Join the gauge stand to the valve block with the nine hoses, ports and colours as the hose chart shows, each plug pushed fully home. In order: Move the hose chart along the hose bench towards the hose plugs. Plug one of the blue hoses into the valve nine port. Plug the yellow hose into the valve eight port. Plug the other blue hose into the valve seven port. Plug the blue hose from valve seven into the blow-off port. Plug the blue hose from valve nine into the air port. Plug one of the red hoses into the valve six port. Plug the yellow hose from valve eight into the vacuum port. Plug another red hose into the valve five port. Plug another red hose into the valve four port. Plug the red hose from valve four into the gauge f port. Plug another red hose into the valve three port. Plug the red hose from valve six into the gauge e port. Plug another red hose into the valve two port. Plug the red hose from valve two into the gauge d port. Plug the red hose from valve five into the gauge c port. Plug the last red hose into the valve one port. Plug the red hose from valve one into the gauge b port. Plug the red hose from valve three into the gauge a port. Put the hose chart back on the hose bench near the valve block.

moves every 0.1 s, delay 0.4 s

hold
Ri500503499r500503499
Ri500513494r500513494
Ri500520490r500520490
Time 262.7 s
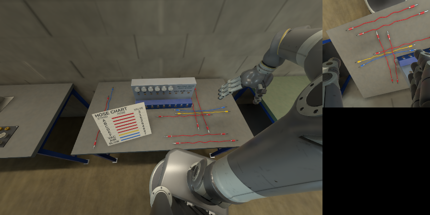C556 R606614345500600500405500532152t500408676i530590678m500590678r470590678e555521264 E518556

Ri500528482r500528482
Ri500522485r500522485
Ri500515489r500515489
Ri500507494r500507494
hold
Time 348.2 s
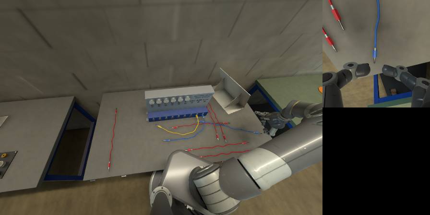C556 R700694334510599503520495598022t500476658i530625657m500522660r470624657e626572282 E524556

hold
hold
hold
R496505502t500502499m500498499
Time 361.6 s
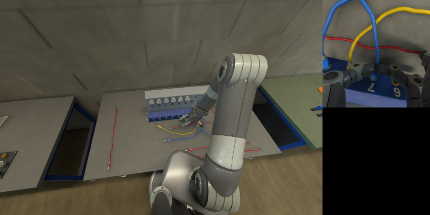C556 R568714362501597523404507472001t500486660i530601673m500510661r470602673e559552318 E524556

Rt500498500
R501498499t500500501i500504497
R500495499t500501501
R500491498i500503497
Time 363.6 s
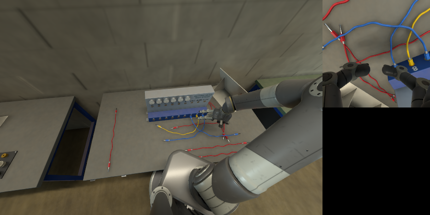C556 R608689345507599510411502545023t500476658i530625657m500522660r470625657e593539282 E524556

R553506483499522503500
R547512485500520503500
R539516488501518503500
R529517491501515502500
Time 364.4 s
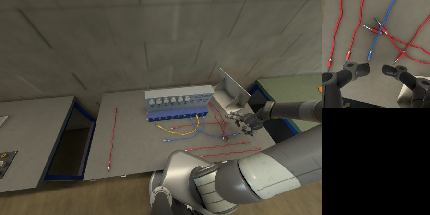C556 R652692330500600505458496591023t500476658i530625657m500522660r470625657e613550273 E524556

R501501499500501500500
hold
hold
R497506500500502500500t500504500m500497500
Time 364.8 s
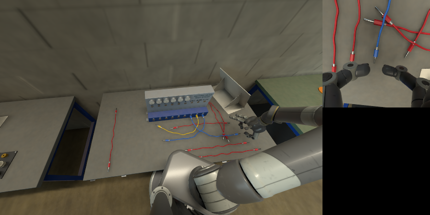C556 R659698328498600505471495596023t500476658i530625657m500522660r470625657e618555273 E524556

R494512500500503500500t500504499i500498502m500494498r500499501
R492518501500504500500t500503500i500499500m500497500r500500499
R491522502500504500500t500504498i500497502m500493497r500499501
R492524501500504499500t500501501i500501499m500501501r500501499
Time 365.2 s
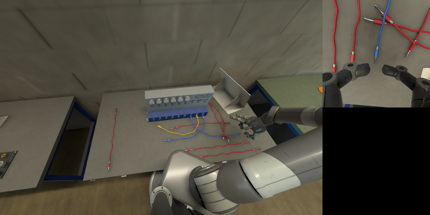C556 R659698328498600505472495596023t500476658i530625657m500522660r470625657e618556273 E524556

R494525501500503499500r500504496
R496525501500502500500t500499501r500503497
R498525501
R499521501r500503497
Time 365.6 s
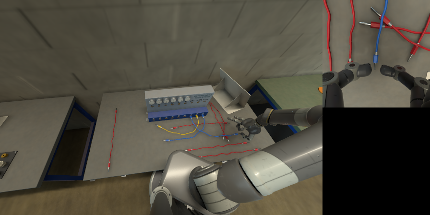C556 R656705329498600505478495597015t500479657i530623658m500517659r470622659e620559276 E524556

R500516501
R500512500
R500508500
R500505500
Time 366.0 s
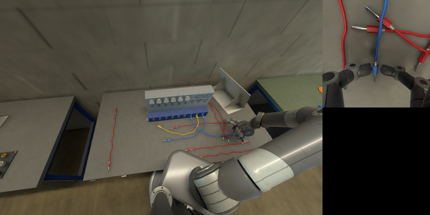C556 R654717329499600505481495598015t500479658i530625657m500518660r470622659e622566281 E524556

Ri500496504
Rt500504500m500496500r500503497
Rm500495500
Rt500504500m500495500
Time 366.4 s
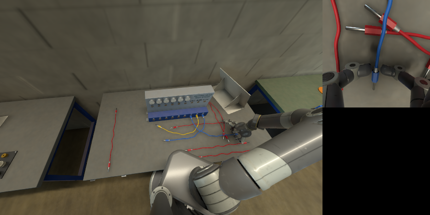C556 R654722330499600506481494598016t500479658i530628653m500519660r470622659e624570283 E524556

Rt500504501m500495500r500503497
Rm500495500
Rt500498501m500498500
Rt500502499i500495505m500494497r500502498
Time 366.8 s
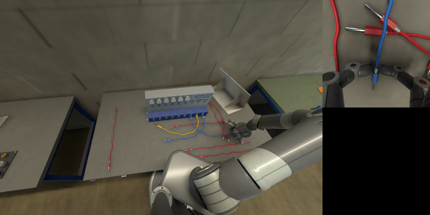C556 R654722330499600506481494598011t500482657i530628653m500516660r470622660e624570283 E524556

R500499499t500503498i500494506m500493496r500501499
R500496499i500493507r500500499
R500492499t500503499m500495498r500501499e497493498
R500488500e496491497
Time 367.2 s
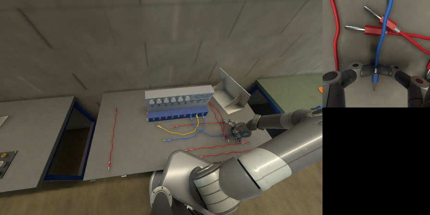C556 R654722330499600506481494598004t500485658i530628654m500512661r470621660e624570283 E524556

R500486500e495490497
R500486501
R500489500
R500493500
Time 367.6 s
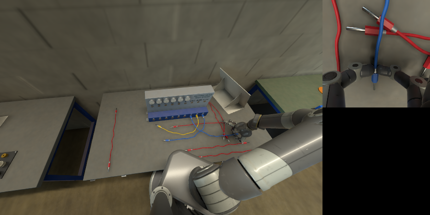C556 R654720329499600506481494598002t500485657i530623659m500511660r470617663e624568281 E524556

R500496500
Rt500504499i500501499m500494497
Rt500504498m500493496r500502498
Rt500505498i500501499
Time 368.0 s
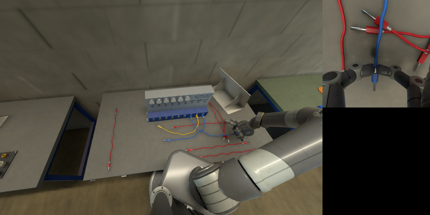C556 R654715329499600505481495598002t500485658i530619662m500510660r470618663e622564280 E524556

Rt500505497i500501499m500492495
R499499500m500491495r500503498
R495495503500496500500t500506497m500490495
R490489506500492500500i500502498m500489494
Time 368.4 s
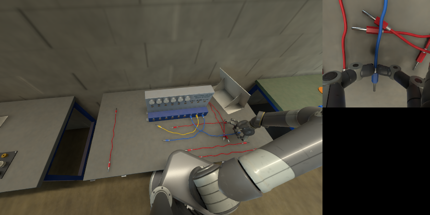C556 R654714329499600505481495598001t500485658i530618663m500510660r470617663e622564280 E524556

R484483510500488499500t500507497i500502498r500501499
R479479514500484499500t500507496i500502498m500488493
R471477518499479500500t500508496m500487493r500499501
R465476521499476500500i500504497m500487492r500497502
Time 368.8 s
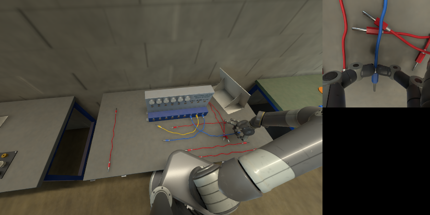C556 R653713330499600505478495598001t500486658i530616664m500510660r470617663e621563280 E524556

R462478522500475500500
R461480522500475500500t500509495i500504497m500485491r500499501
R461482522499475500500t500510495i500501499r500497502
R461483522499475500500t500510494m500484490
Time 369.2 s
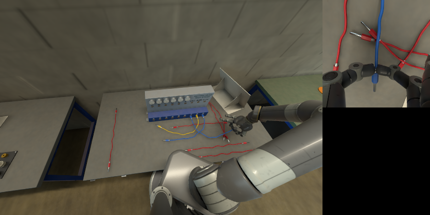C556 R644704336499600504455495589000t500486658i530613667m500509660r470618663e616557280 E524556

R461483522499474500500m500483490r500498501
R462483522500474500500t500511494i500498501m500482489r500498501
R462486524500474501500t500511493i500497502r500496502
R464488525499475501500t500512493i500496503m500481488r500495503
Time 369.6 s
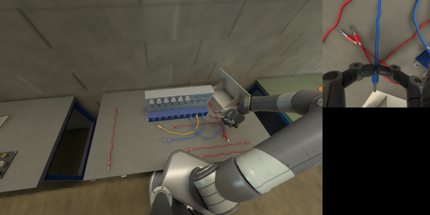C556 R627695346498600503424496565000t500486658i530616664m500509660r470616664e609551283 E524556

R469490524500477500500i500495503
R474493523500480500500
R481496519500484500500t500510495m500484491
R487498516500487500500t500507496m500488493
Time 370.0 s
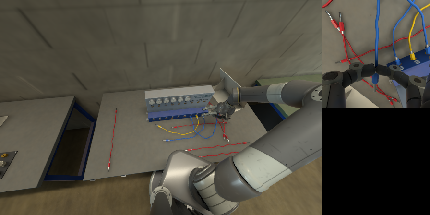C556 R610688356497600502405497530000t500486658i530614666m500509660r470611667e603548286 E524556

R490499511500491500500t500505497i500502499m500491495r500502499
R494499507501495500500t500503498i500504498m500494497r500505497
R497499503i500505496r500506496
R500500501500499500500i500505496r500506496
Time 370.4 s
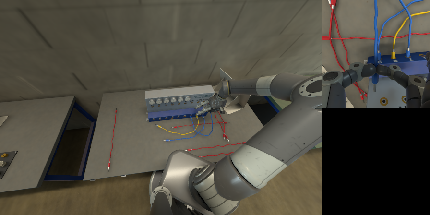C556 R598685365497600500400497499000t500487658i530609669m500509660r470608669e601550292 E524556

R500500500
Ri500504498r500503498
R500500500
R499500504499502500500r500501499
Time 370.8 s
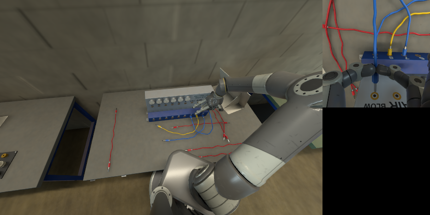C556 R595684369497600501401497489001t500486658i530612667m500510661r470612667e600551294 E524556

R498500508498504500500i500502498
R498500510498503500500
R499500508
R499500506501500500500r500499501
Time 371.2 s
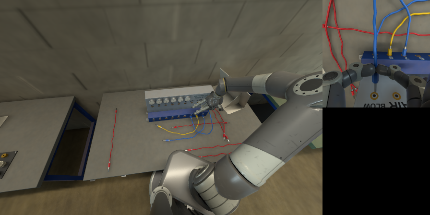C556 R595684369497600500401497489001t500486658i530618663m500510661r470616664e600551294 E524556

R499499503503498500500i500503497
R499496503508494501500
R500494502512491501500r500499501
R500495501514489502500
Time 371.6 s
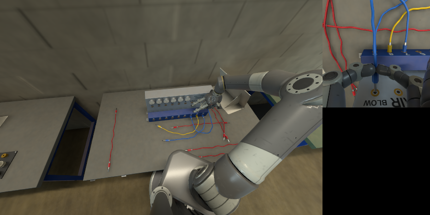C556 R594684373497600498400497492001t500486658i530616664m500510661r470617663e600553297 E524556

R499497502515489503500i500505496r500499501
R499498504512491503500t500505497i500504496m500493496
R499499505507494502500t500506497i500503498m500492496r500498501
R498500509504497501500t500507496i500501499m500491495r500498501
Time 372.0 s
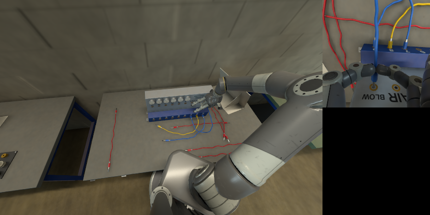C556 R594683374496600508401498484001t500486658i530614666m500510661r470616664e601551293 E524556

R497500514r500497502
R497499517t500508496i500501499m500490495r500495503
R497499517t500508495i500501499m500489494r500494504
R496498518t500508495r500495503
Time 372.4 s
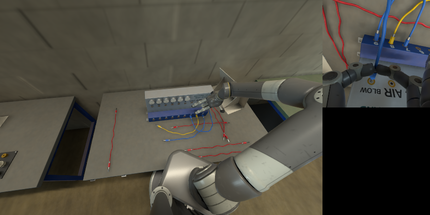C556 R594683376491597523404498472001t500485659i530614666m500510661r470615665e606550286 E524556

R496498519t500509495i500502499m500488493r500494503
Rt500509494i500502498m500487492r500495503
Rt500509494i500502499m500486492r500495503
R498498508t500510494i500499500m500485492r500496502
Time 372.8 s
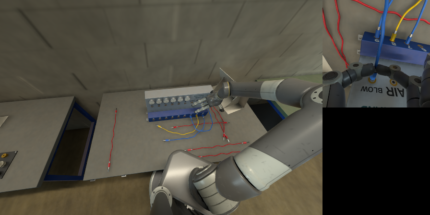C556 R594683379490597524404498471001t500485659i530611668m500510661r470610668e607552288 E524556

R499498503i500495503m500485491r500495502
Rt500511493m500484490r500495502
R499499503i500493504r500496502
Ri500493504r500497502
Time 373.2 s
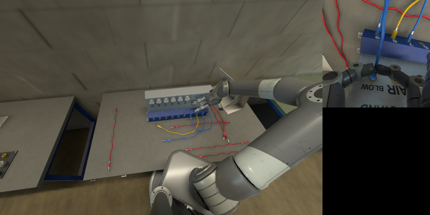C556 R593684381490597524404497472001t500485659i530611668m500510660r470604672e607553290 E524556

hold
Ri500495502
Rt500507494i500503498m500489493r500506497
Rt500501497i500516490m500500497r500517490
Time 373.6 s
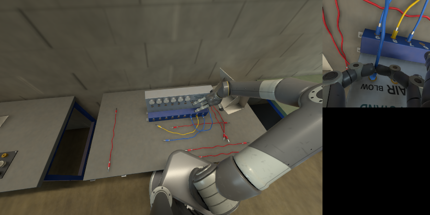C556 R594683380490596525404498471001t500485659i530606671m500509660r470598674e607553288 E524556

Rt500496499i500523484m500507500
Rt500496499i500517488m500508500r500516489
R499498503t500495499i500511491m500508501r500514490
Rm500503501r500511492
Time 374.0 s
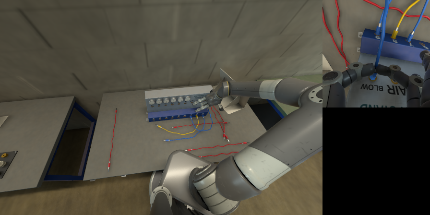C556 R594683380490596525404498471001t500485659i530600674m500509660r470597675e607553288 E524556

Rt500496500r500508494
R500498503t500497501
R500496502
R501493501e503500496
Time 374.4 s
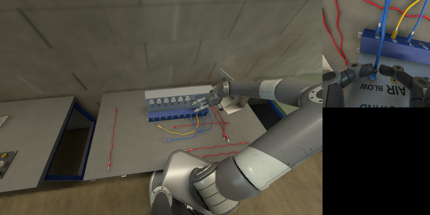C556 R593683380490596525404498471011t500482657i530622659m500517660r470617663e607553288 E524556

R501490499t500499501e503498494
R501488495t500501500e500495492
R497486490500495500500e499492487
R492485484500491500500t500497500m500504500
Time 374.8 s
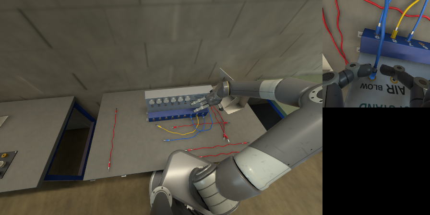C556 R593683380490596525404498471014t500480657i530624657m500517661r470624657e607552288 E524556

R484484477502488502500m500505499
R475487470504486503500
R467501467507486505500m500502500
R461518467509487507500
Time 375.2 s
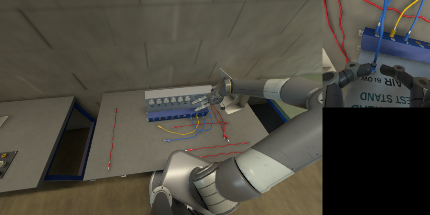C556 R593678378490596525405498467014t500479658i530624657m500517661r470624657e608550283 E524556

R460533472508490507500
R462539478506493506500
R467536484503496503500
R473531488500498501500
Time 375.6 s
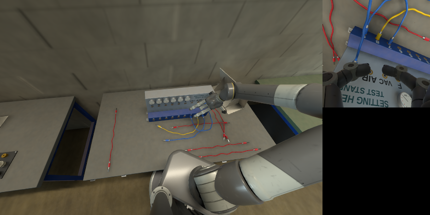C556 R583673366481594528414498449022t500476658i530625657m500522660r470624657e609546272 E524556

R476528490
R477527490498499499500
R477524491497497498500
R477523491497497498500
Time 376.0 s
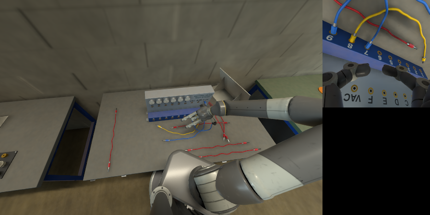C556 R566689356471589534420497440022t500476658i530625657m500522660r470624657e611550276 E524556

R477523490496496497500
R470523487495490495500e460505536
R463522483494484493500e457506535
R463513481493478492500
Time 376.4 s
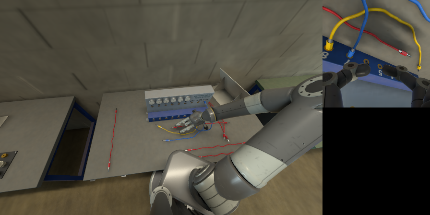C556 R555701352470590531422496437022t500476658i530625657m500522660r470624657e600550293 E524556

R467502483493473492500
R474494486494471490500e477496505
R480490491495470489500e481495502
R485489498496473489500e481495502
